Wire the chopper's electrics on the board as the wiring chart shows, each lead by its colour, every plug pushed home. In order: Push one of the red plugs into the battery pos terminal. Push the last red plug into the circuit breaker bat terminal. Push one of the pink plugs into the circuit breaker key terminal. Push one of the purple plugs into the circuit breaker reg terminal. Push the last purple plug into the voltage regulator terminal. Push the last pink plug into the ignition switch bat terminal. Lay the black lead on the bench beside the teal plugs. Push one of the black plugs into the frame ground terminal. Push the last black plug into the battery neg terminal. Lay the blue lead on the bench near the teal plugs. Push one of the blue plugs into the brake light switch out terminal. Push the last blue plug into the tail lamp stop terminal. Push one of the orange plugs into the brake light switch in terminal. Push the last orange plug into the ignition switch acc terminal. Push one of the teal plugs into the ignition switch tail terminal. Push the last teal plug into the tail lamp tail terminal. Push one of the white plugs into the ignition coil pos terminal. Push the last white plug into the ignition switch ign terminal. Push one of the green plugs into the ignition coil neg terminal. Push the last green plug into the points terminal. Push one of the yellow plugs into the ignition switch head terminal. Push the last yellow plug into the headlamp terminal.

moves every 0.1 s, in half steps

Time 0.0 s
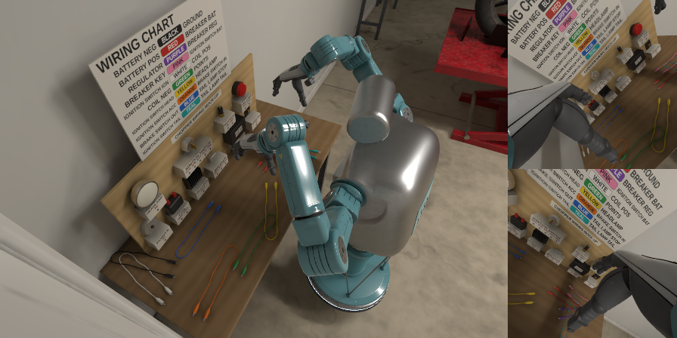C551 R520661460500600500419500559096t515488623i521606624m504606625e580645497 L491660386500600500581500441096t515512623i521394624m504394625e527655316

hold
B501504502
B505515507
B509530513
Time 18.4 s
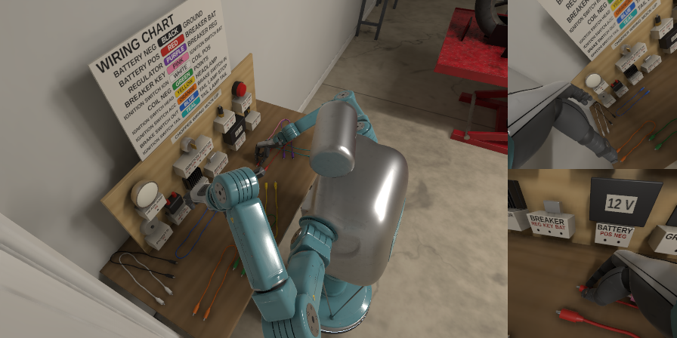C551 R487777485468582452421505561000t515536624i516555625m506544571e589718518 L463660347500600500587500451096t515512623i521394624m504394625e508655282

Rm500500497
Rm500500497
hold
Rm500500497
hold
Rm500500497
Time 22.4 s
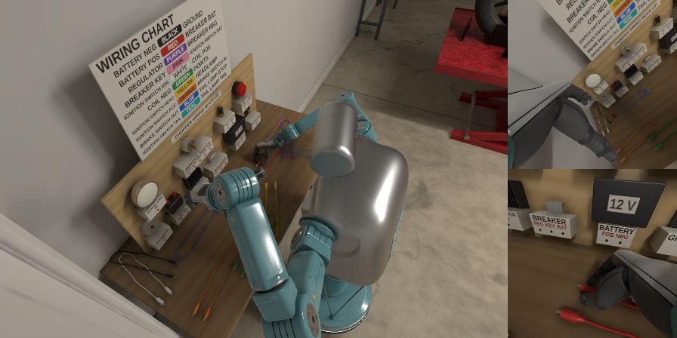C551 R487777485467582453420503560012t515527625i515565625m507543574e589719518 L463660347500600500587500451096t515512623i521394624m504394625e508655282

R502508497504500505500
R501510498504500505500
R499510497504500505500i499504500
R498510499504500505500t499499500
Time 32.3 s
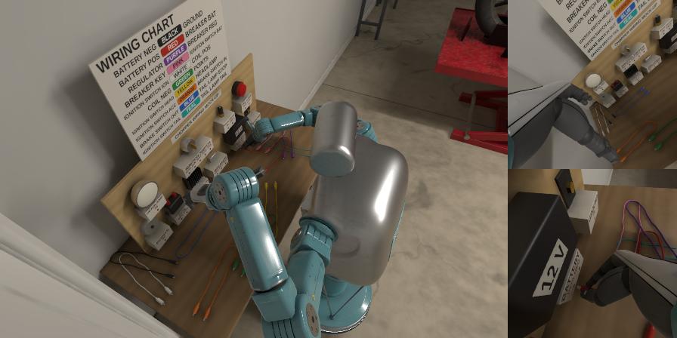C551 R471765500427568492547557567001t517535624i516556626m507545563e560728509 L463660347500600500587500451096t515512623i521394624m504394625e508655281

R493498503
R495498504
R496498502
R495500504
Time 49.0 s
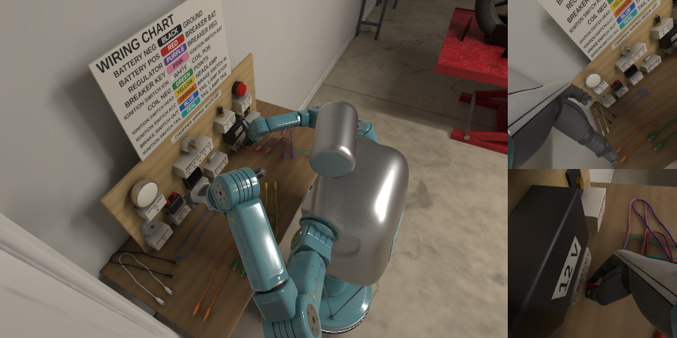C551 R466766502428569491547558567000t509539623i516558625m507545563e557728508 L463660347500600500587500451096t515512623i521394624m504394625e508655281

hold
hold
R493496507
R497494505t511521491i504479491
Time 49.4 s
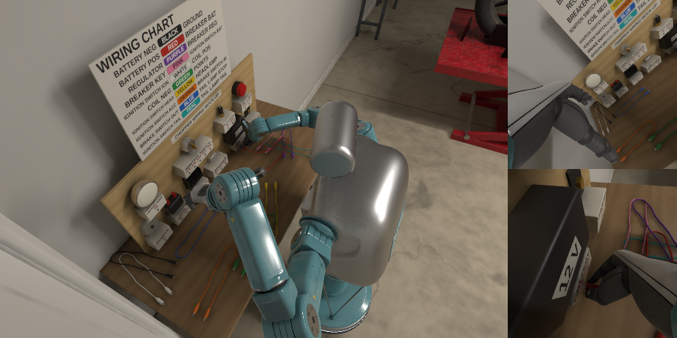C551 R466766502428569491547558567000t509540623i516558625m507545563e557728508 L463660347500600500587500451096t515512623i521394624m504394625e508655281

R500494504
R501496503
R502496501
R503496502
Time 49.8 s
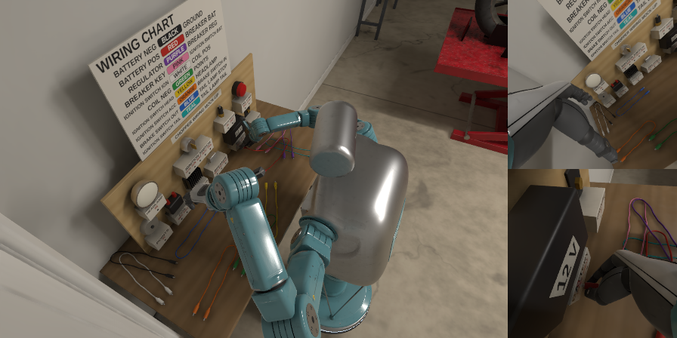C551 R467766501428568492547558567000t512540623i516558625m507545563e557728508 L463660347500600500587500451096t515512623i521394624m504394625e508655281

hold
R502498504
hold
hold
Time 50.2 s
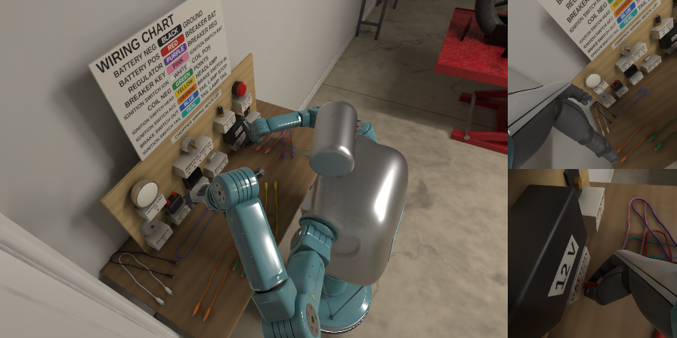C551 R467766501427568491546558567000t513540623i516557625m507545563e557728508 L463660347500600500587500451096t515512623i521394624m504394625e508655281

hold
R502496504
hold
R502492504t505518492
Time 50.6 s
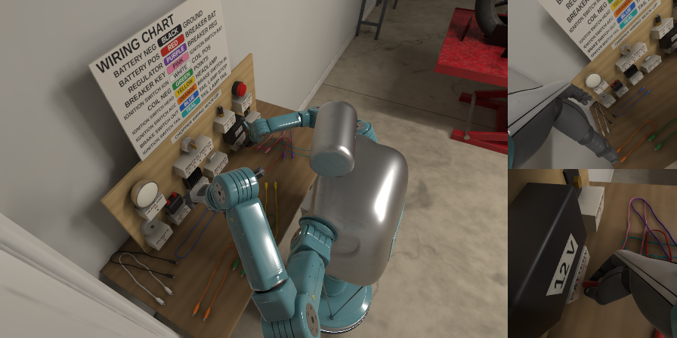C551 R467766501428568491547558567000t514542623i517554624m507545563e557728508 L463660347500600500587500451096t515512623i521394624m504394625e508655281

R502494504t503518492
R505494503
hold
R506494501
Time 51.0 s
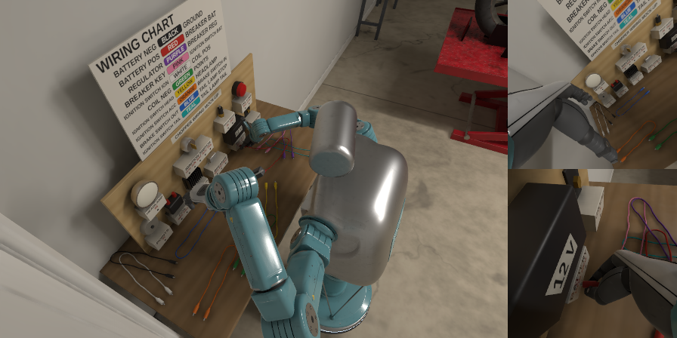C551 R467766501427568491547558567000t513543622i517554624m507545563e558728508 L463660347500600500587500451096t515512623i521394624m504394625e508655282

hold
R505494503
hold
hold
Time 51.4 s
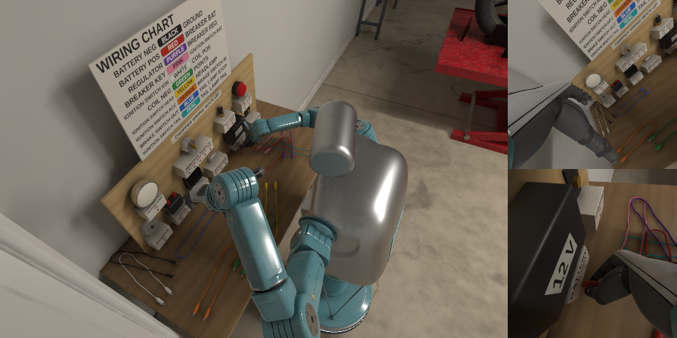C551 R467766501427568491547558567000t513543622i517553624m507545563e558728508 L463660347500600500587500451096t515512623i521394624m504394625e508655281

R503498499500500500500
hold
R502498501
hold
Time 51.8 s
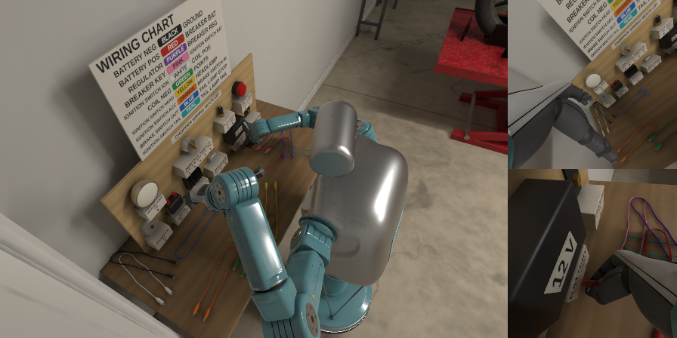C551 R467767500428569491547558567000t513544621i517552623m507545563e557728508 L463660347500600500587500451096t515512623i521394624m504394625e508654282

hold
hold
R500500500500500500500
hold
hold
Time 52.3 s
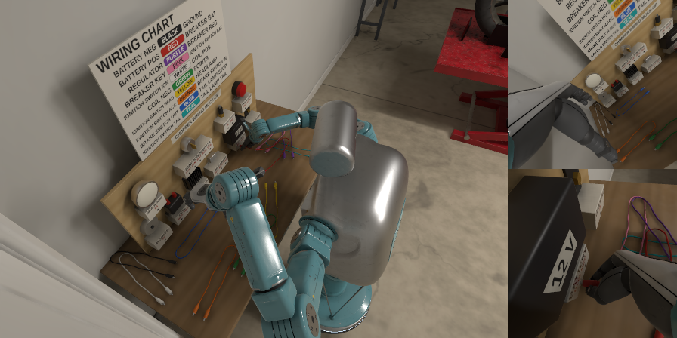C551 R467767500428569491547558567000t513545621i517551623m507545563e557728508 L463660347500600500587500451096t515512623i521394624m504394625e508655281

hold
R502496501t505515494
Rt504510496i502490495m500500501
Rt503497501i500502500m499501504
Rt502484503i498513502m499499509
Rt502481503i498515502m500498510
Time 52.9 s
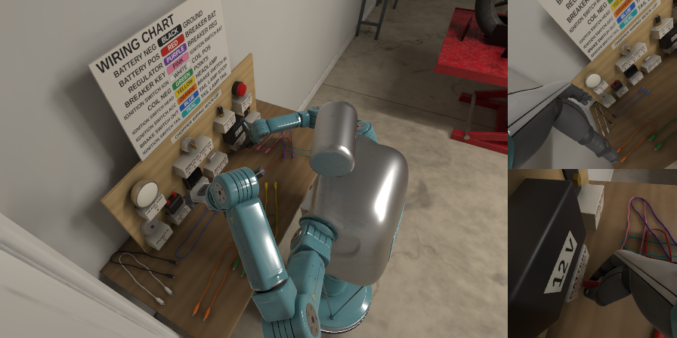C551 R467767500428569491547558567001t514536623i516559624m506544569e557728508 L463660347500600500587500451096t515512623i521394624m504394625e508655281

Rt502482502i498514502m500499507
Rt500492501i499506501m500500503
Rt500498500
Rt500501500i500499500
hold
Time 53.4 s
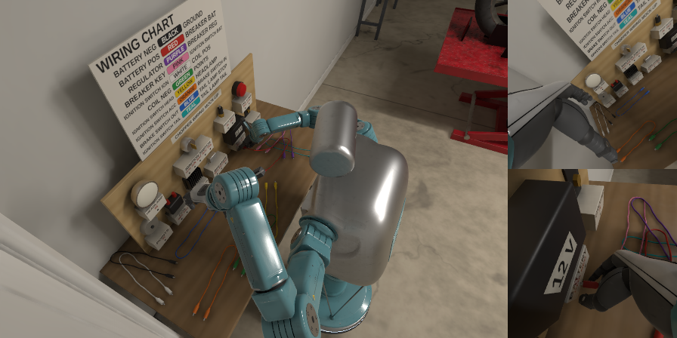C551 R467767500428569491547558567015t515525625i515568626m506544574e557728508 L463660347500600500587500451096t515512623i521394624m504394625e508655281

hold
hold
R506494501502498501500
R513488506503496502500
R516488505502496504500
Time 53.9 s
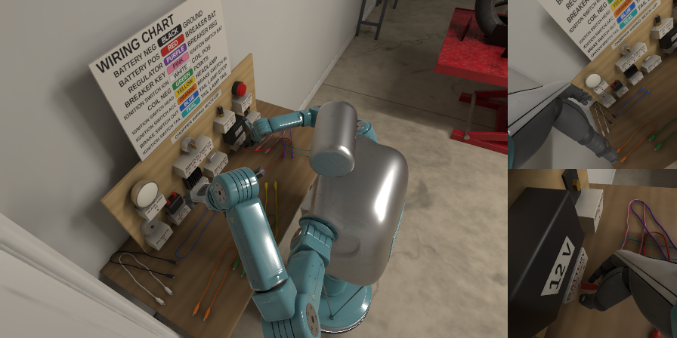C551 R469765501427568491545557569015t515525625i515568626m506544574e559728509 L463660347500600500587500451096t515512623i521394624m504394625e508655281

R515492502501496503500
R514496500502496501500
R512498500502496501500
R512498500502494501500
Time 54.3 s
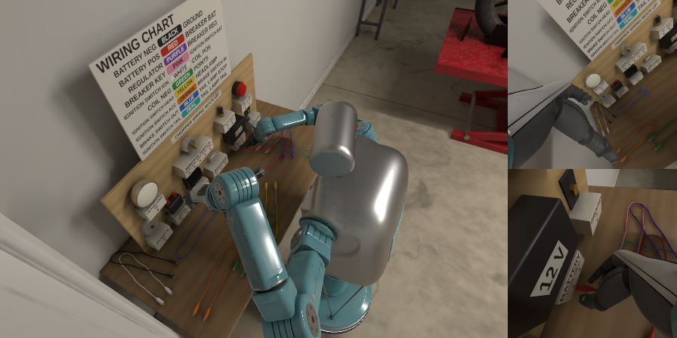C551 R471764501427567490542557570015t515525625i515568626m506544574e563727511 L463660347500600500587500451096t515512623i521394624m504394625e508655281

R511496502502494501500
R509496501
hold
R500500500
hold
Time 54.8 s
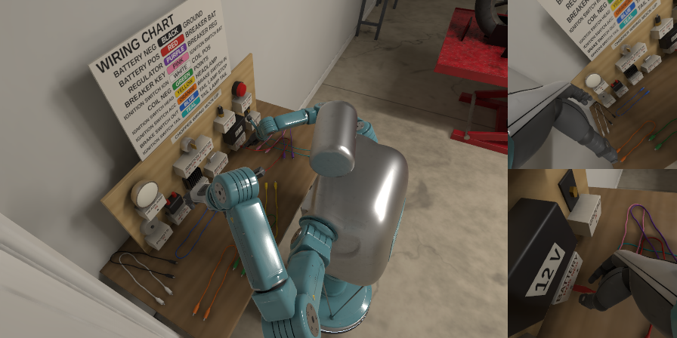C551 R473764501427567488540557572015t515525625i515568626m506544574e565727511 L463660347500600500587500451096t515512623i521394624m504394625e508655281

Rt500504500i500496500
Rt500506500i500494500
Ri500494500
Rt500505500i501494500
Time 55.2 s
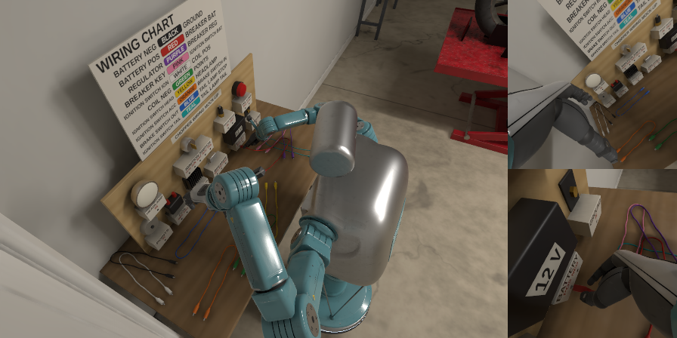C551 R473764501427567488540557572007t515531625i515562626m506544574e565727511 L463660347500600500587500451096t515512623i521394624m504394625e508655281

Rt500505500i501494500
Rt500505500i501494500
Rt500505500i501494500
Rt500505500i501494500
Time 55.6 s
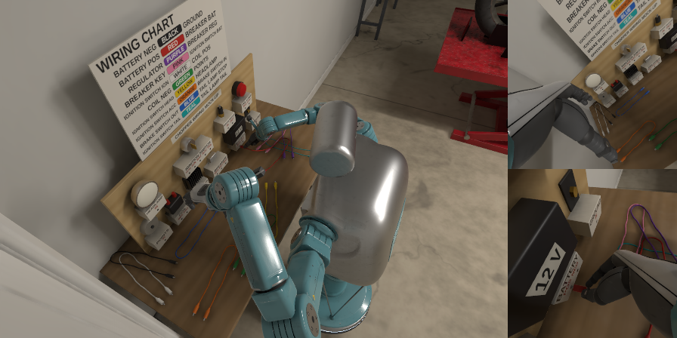C551 R473764501427567488540557572000t515536625i517556626m506544574e565727511 L463660347500600500587500451096t515512623i521394624m504394625e508655281

Rt500503499i500496499
Rt500506498i500493497m500500498
Rm500500497
Rt500507498i501493498m500500497
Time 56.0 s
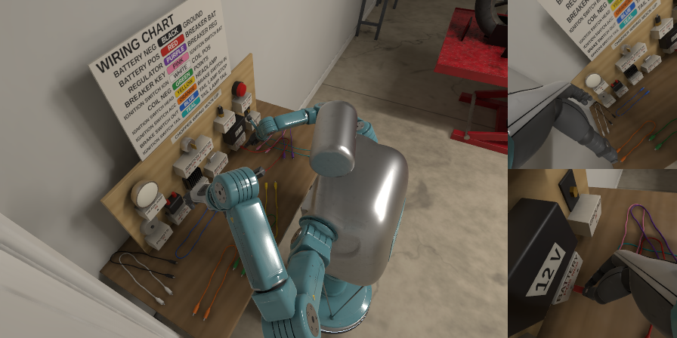C551 R473764501427567488540557572000t515540624i517551625m506544572e565727511 L463660347500600500587500451096t515512623i521394624m504394625e508655281

Rm500500497
Rm500500497
Rm500500497
Rm500500497
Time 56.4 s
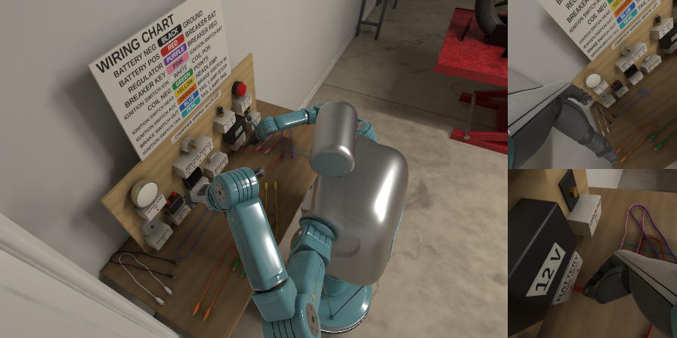C551 R473764501427567488540557572000t515540624i517551625m506544568e565727511 L463660347500600500587500451096t515512623i521394624m504394625e508655281

Rm500500497
Rm500500497
Rm500500497
Rm500501498
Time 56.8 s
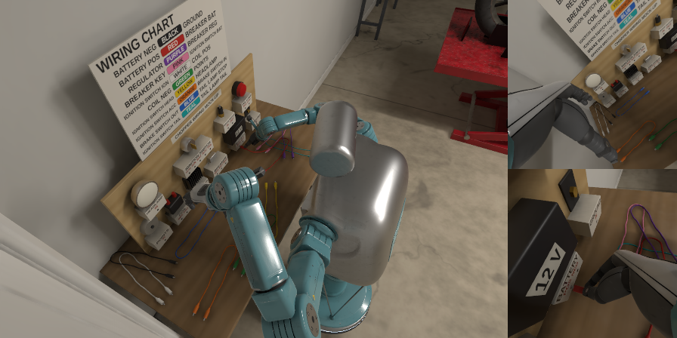C551 R473764501427567488540557572000t515540624i517551625m506544564e565727511 L463660347500600500587500451096t515512623i521394624m504394625e508655281

R498500499
R497500498
R497500498
R495500497
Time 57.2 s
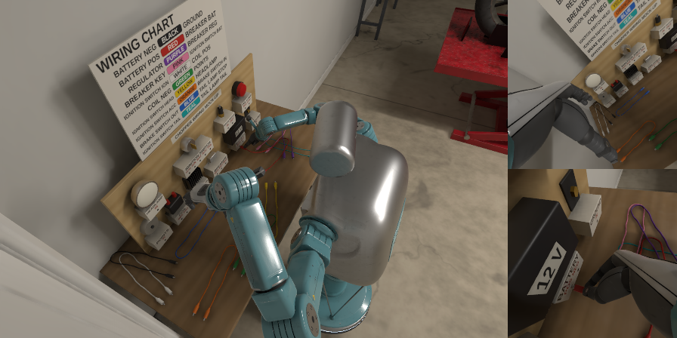C551 R473764501427567488540557572000t515540624i517551625m506545564e564727511 L463660347500600500587500451096t515512623i521394624m504394625e508655281

R495500497
R495500497
Rm500499501
Rm500499502
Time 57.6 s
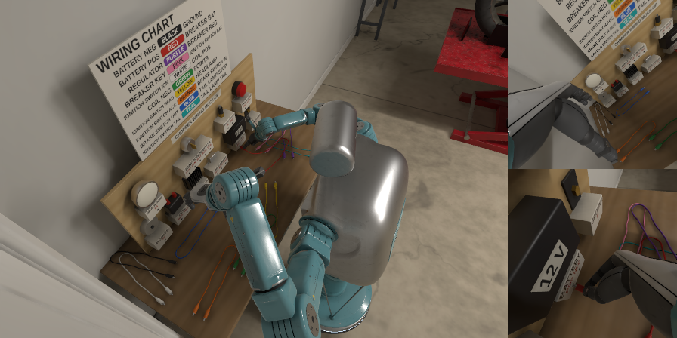C551 R472764500427567488540557572000t515540624i517551625m506544564e563727511 L463660347500600500587500451096t515512623i521394624m504394625e508655281

Rm500499503
hold
Rm500500502
Rm500500502
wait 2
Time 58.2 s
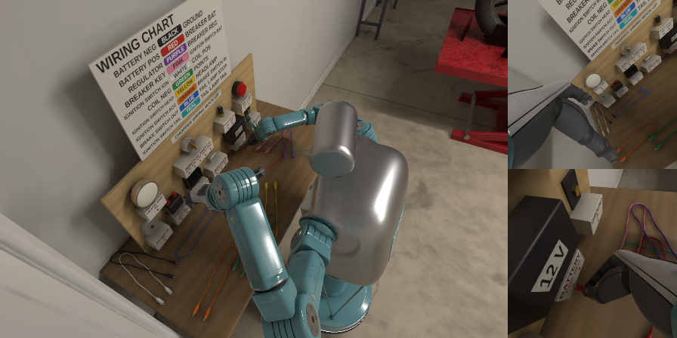C551 R472764500427567488540557572000t515540624i517551625m506544568e563727511 L463660347500600500587500451096t515512623i521394624m504394625e508655281

Rt501504499i501496499m500500501
Rt500497500i499504500m500500503
Rt500490500i498515501m500500505
Rt500488500i498515500m500500505
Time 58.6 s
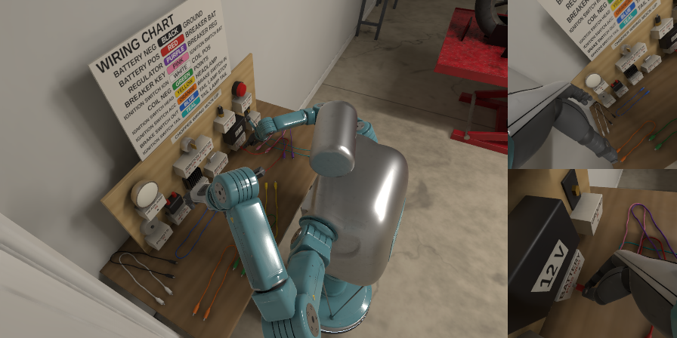C551 R472764500427567488540557572000t515536624i516555626m506544571e563727511 L463660347500600500587500451096t515512623i521394624m504394625e508655281

Ri499512499
hold
hold
hold
